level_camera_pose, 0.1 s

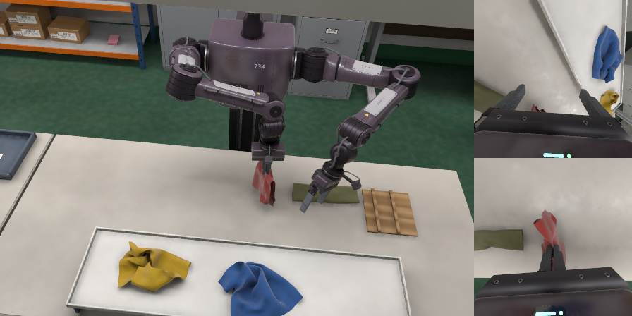R 139 1168 1067, -1 100 0, -100 -1 -2, 3. L 286 1153 909, -36 90 -26, -62 -44 -65, 110. Base. Camera 2130, 2 72 69, 100 -3 0
R535792517499600500400499498003 L572788477464590474438456435110 B500500500

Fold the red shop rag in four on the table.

R537792517500600500400500499002 L572787473469590470430457443102
